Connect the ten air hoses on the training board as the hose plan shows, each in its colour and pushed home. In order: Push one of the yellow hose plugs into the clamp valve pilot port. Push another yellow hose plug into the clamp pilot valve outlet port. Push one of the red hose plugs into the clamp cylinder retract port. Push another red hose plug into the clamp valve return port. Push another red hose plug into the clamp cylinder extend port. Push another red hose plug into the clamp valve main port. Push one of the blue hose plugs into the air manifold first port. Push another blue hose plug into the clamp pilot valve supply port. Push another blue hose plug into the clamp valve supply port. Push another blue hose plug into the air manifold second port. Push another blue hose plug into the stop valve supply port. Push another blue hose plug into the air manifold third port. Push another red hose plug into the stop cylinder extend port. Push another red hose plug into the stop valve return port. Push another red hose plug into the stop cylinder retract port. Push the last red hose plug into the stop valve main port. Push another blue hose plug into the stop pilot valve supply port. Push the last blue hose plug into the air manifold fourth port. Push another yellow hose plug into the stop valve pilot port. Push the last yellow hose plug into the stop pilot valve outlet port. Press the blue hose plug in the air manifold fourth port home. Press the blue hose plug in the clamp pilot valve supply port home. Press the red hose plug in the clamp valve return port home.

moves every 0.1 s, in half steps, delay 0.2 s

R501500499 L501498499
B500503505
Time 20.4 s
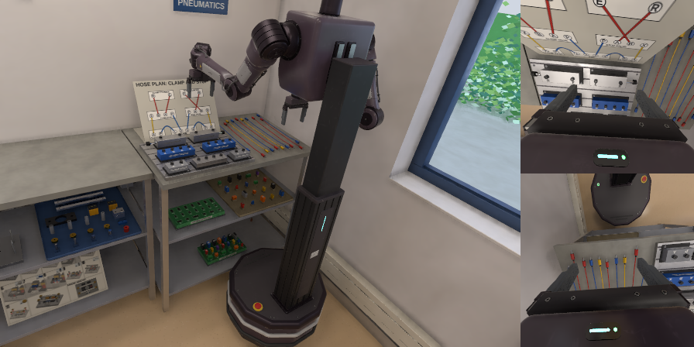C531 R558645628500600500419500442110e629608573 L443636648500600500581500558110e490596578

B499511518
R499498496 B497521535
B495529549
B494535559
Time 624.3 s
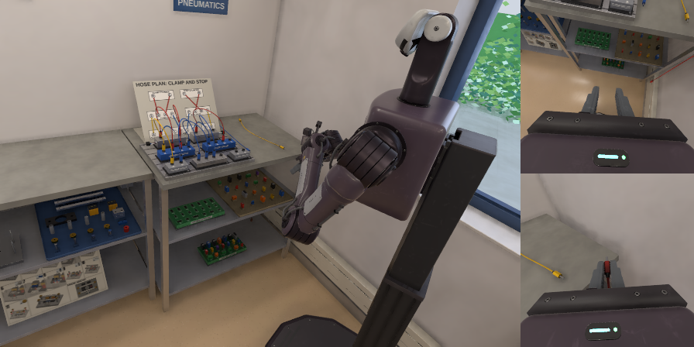C531 R588674633517544588598499482011e653625547 L554655524462582543575501566030e547643428

hold
hold
hold
hold
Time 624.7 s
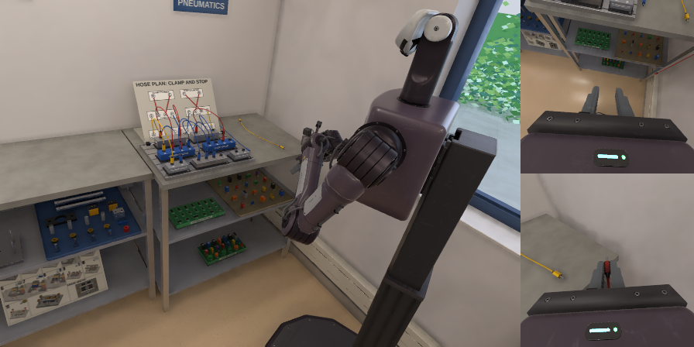C531 R588674633517544588598499482011e653625547 L554655524462582543575501566030e547643428

R502496496501498501500
hold
R499494496501498501500
R497490494500498503500
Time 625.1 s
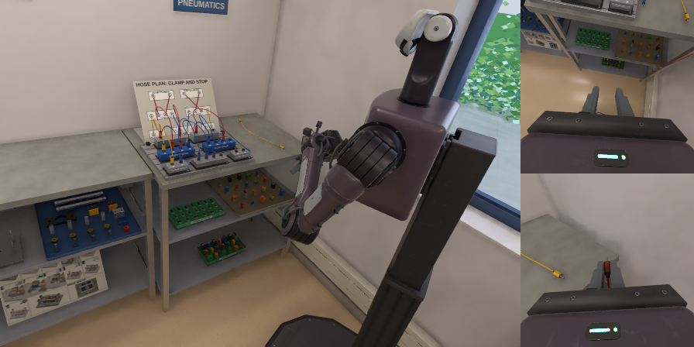C531 R588674633516544588599500483011e654625547 L554655524462582543575501566030e547643428

R496488493500496503500
R495486491498496504500
R495484491500494506500
R493478490500492508500
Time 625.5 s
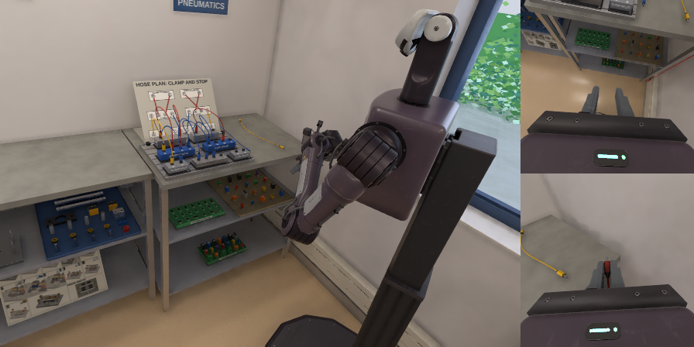C531 R588672633513544589599501485011e655625547 L554655524462582543575501566030e547643428

R489474488498492510500
R486468485498490510500
R484464482498488513500
R485458481498486515500
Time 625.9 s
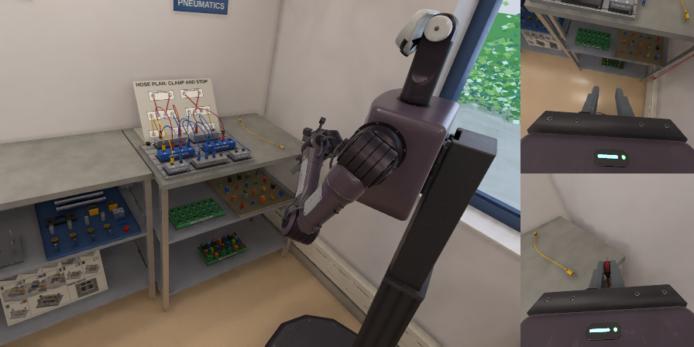C531 R585667631505546589599508491011e660624545 L554655524462582543575501566030e547643428

R487454480498486515500
R485450478498484518500
R480446475498482521500
R479438471498482521500
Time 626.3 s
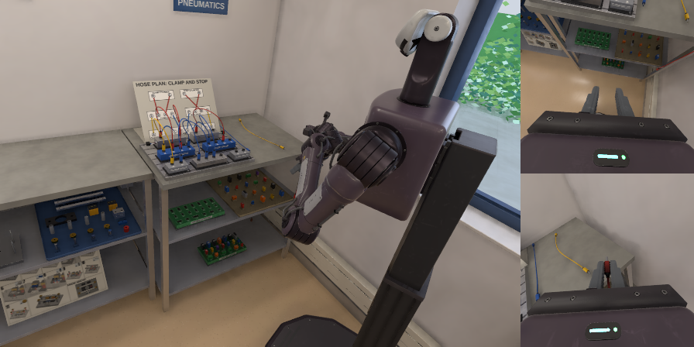C531 R582658627490547588598519501011e666625539 L554655524462582543575501566030e547643428

R476432468498482521500
R475428464498482524500
R475428461498480524500e481538444
R476426459496480525500
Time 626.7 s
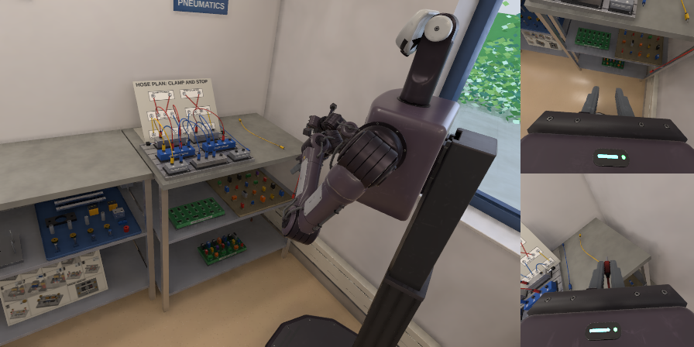C531 R577644621470546584593535514011e670630529 L554655524462582543575501566030e547643428

R473422459497480527500
R472422461496480525500
R473420462496480525500 L500498497
R472418463495480527500
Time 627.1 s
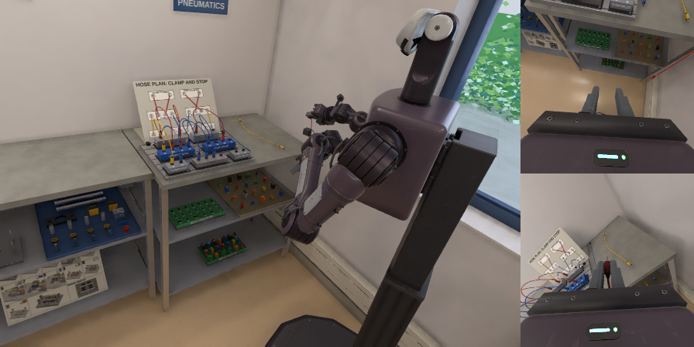C531 R572628612450539577581553526011e665637518 L554655524462582543575501566030e547643428

R471416462495480527500
R471416459495480524500
R471418456495480524500
R474420456493482525500
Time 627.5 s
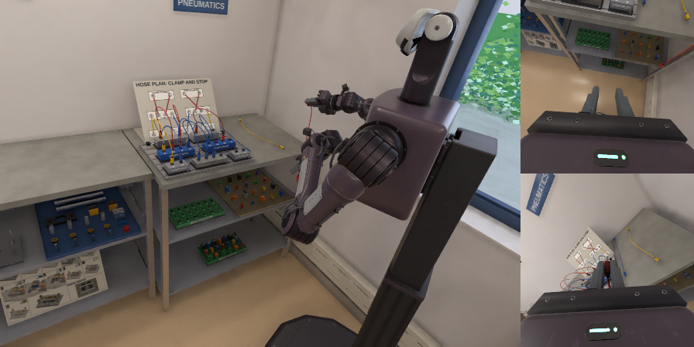C531 R566610604432530567564569534011e658640521 L554655524462582543575501566030e547643428

R476422457492484524500
R476424457493484522500
R478428458492484521500e477490534
R482434462491484519500
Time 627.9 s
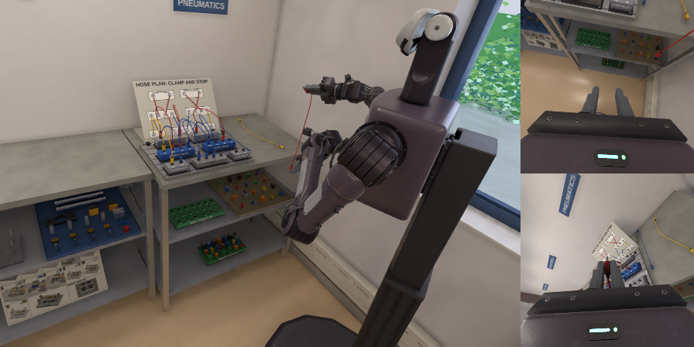C531 R560592595420520556546581537011e655638529 L554655524462582543575501566030e547643428

R483440467492486518500
R484448468492488515500
R484452468492488515500
R487454471494490514500
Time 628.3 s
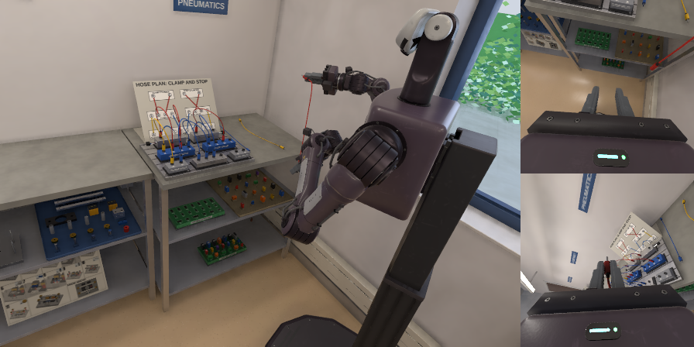C531 R556579588412511546530588536011e651635536 L554655524462582543575501566030e547643428

R490458477494492511500
R492464480493492510500
R496470484494492508500
R498474486495494507500
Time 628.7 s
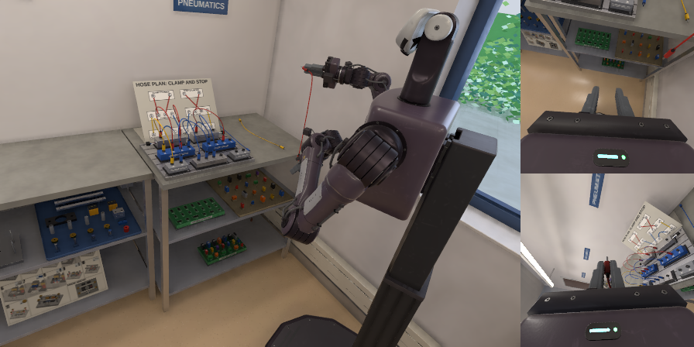C531 R553569583408505539519593533011e648632541 L554655524462582543575501566030e547643428

R496478487497496506500
R498484489497498503500
R498488491497498503500
R499492493
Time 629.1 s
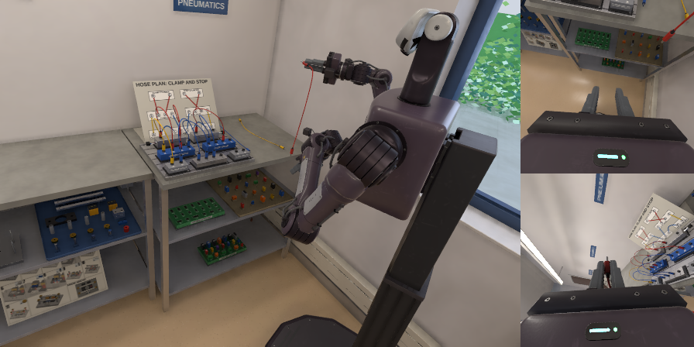C531 R552565581406502535513595530011e647630544 L554655524462582543575501566030e547643428

R500494494
hold
hold
hold
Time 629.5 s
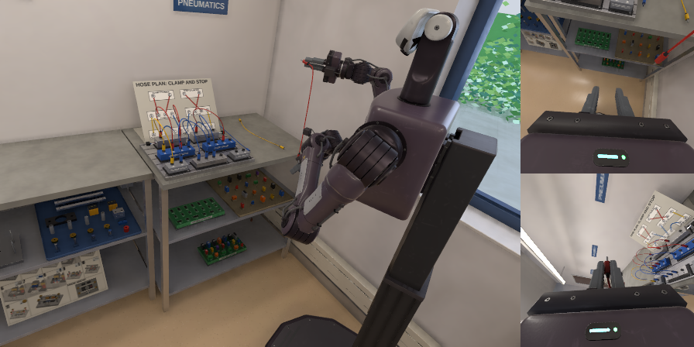C531 R552563580406501535512595529011e646629545 L554655524462582543575501566030e547643428

hold
hold
R500500494
hold
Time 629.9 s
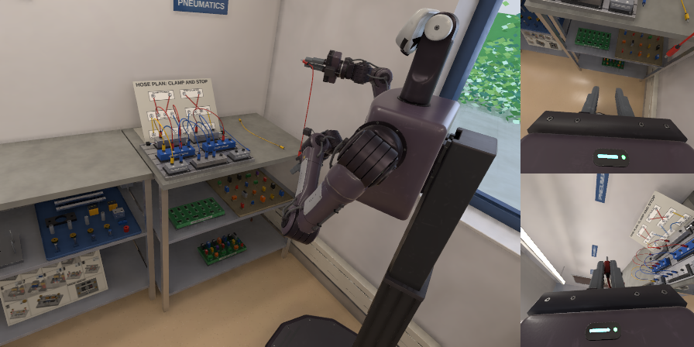C531 R552563580406501535512595529011e646629545 L554655524462582543575501566030e547643428

hold
hold
R502498496
hold
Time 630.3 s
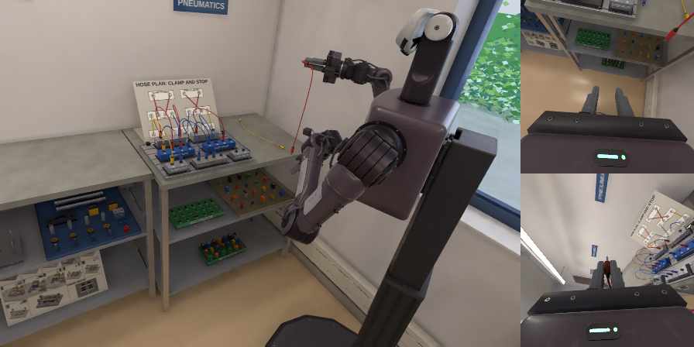C531 R552564580406501535512595529011e646629545 L554655524462582543575501566030e547643428

hold
hold
hold
hold
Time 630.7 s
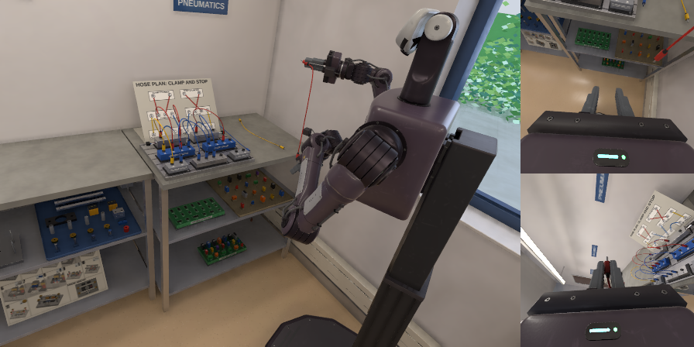C531 R552564580406501535512595529011e646630545 L554655524462582543575501566030e547643428

hold
hold
hold
hold
